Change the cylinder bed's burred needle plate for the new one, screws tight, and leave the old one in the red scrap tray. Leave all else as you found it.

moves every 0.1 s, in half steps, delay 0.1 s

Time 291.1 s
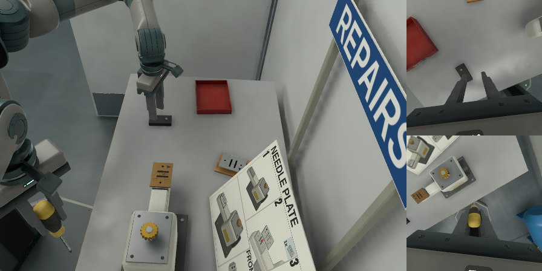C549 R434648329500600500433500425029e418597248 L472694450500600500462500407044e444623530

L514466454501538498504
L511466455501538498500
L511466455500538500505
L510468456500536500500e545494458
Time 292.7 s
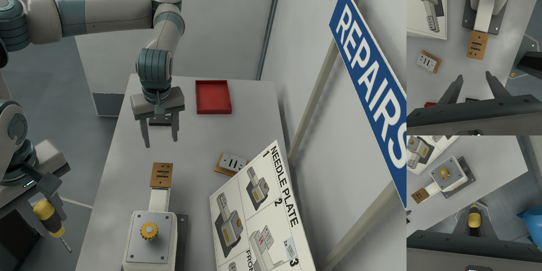C549 R434648329500600500433500425029e419596248 L478682408500600500404500472069e478627491

L502500417500536500500
L501504423500534500500
L502506432498530499500
L500514450498522499500
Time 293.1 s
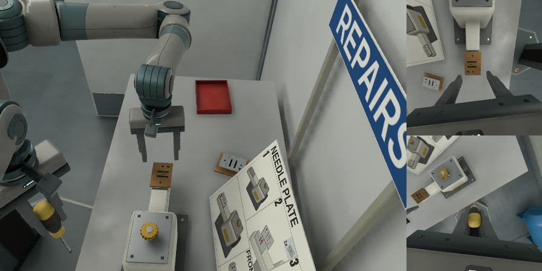C549 R434648329500600500433500425029e419596248 L479683393500600501400500493074e484627477

L501520467498514499500
L498522484
L497518493
L498512499
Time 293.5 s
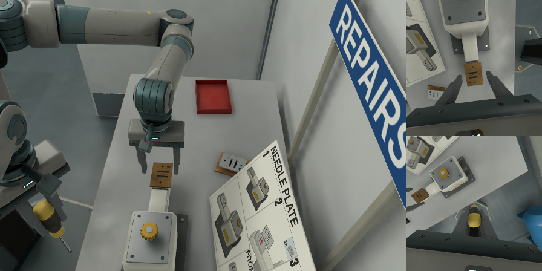C549 R434648329500600500433500425029e419596248 L479686386500600500400500504074e485629470

hold
hold
hold
L497498501
hold
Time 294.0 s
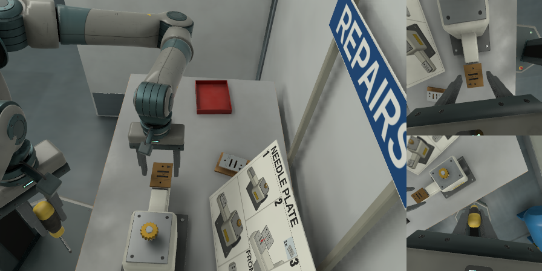C549 R434648329500600500433500425029e418596248 L479687386500600500400500504074e485630470

hold
L497498501500502500500
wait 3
L499500502
L501502503500500500497
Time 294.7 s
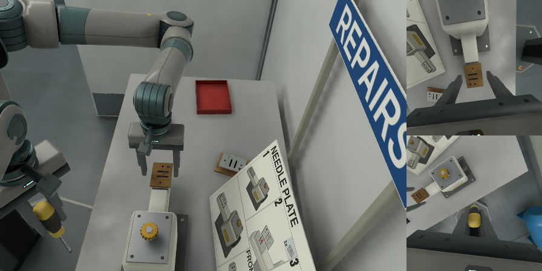C549 R434648329500600500433500425029e418596248 L479687386500600500400500505074e485630470

L502506504
L501512506500500500496
L501516506
L501516506500502500500
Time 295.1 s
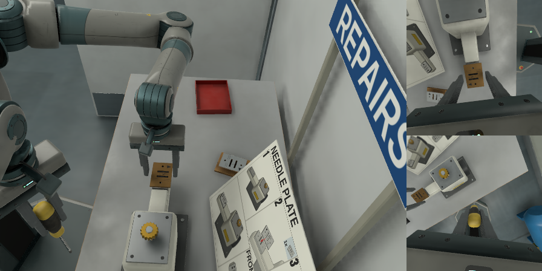C549 R434648329500600500433500425029e418596248 L480689386500600500400500505067e485631470

L499512504
L498508503
L497504501
L497502501
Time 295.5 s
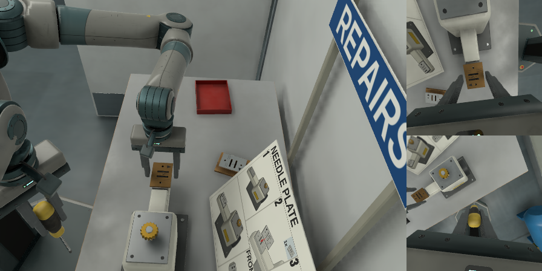C549 R434648329500600500433500425029e418596248 L480691387500600500400500505067e484632471

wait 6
L499498502
hold
hold
L497498501500500500460
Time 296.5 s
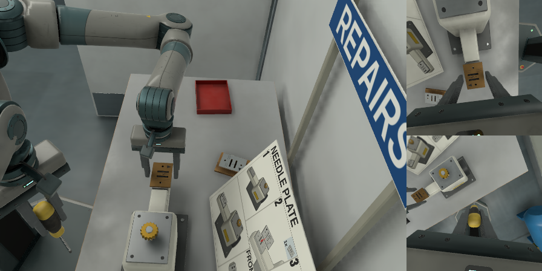C549 R434648329500600500433500425029e418596248 L480692387500600500400500506067e484632472

L497498501500500500460
L497498501500500500460
L500498500499500497490
L497498501499500497490
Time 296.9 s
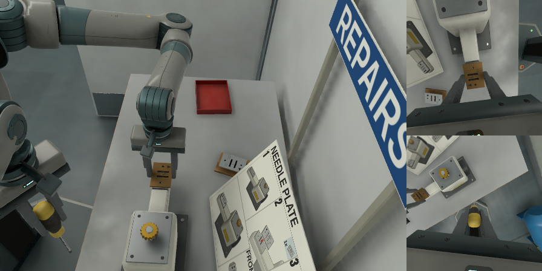C549 R434648329500600500433500425029e418596248 L480692387500600500400500505056e484632472

L497498501500500500490
hold
hold
hold
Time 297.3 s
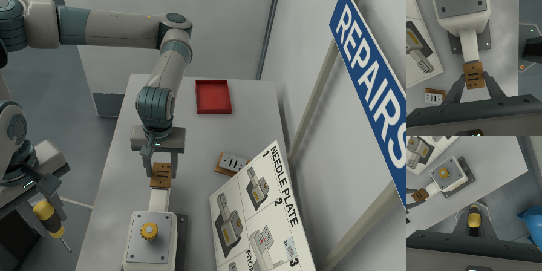C549 R434648329500600500433500425029e418596248 L480692387500600500400500506056e484632472

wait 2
L500498500
L500496500
L500492500
L500486500
L500482500
L500482500
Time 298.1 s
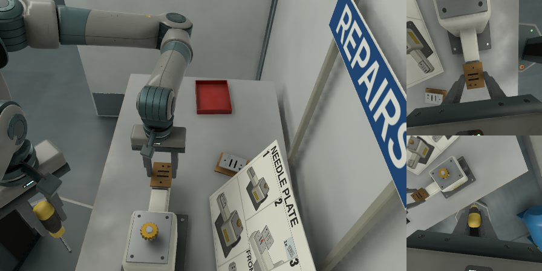C549 R434648329500600500433500425029e418596248 L480691387500600500400500505056e484632472

L497484501
L496484499
L497484501
L497486501
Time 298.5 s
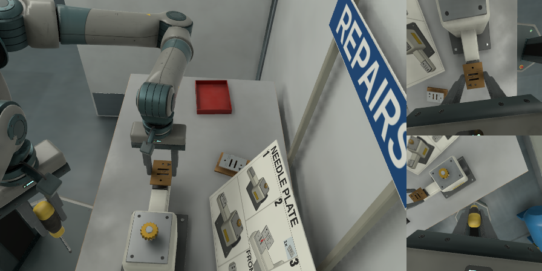C549 R434648329500600500433500425029e418596248 L480688387500600500400500505056e485631471

L497490501
hold
L497496501
hold
